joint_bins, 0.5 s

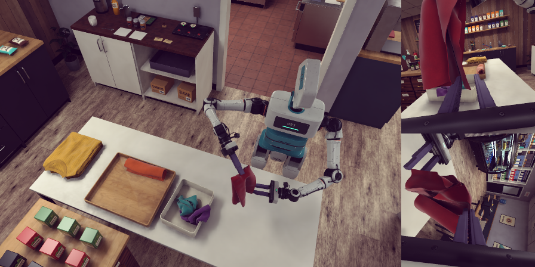R joints 104 67 -86 100 -62 44 69, 585 -194 440, 59 68 -43, 28 33 90, 3. L joints 46 19 -58 78 132 -35 -84, 533 -131 223, 16 -99 -2, -99 -16 0, 30. Torso joints 405. Base. Camera 1398 -112 1721, -59 -23 -77, -36 93 -1

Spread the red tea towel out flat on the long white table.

128 128 128 128 128 128 128 0 129 124 128 125 127 129 128 46 128 128 128 128
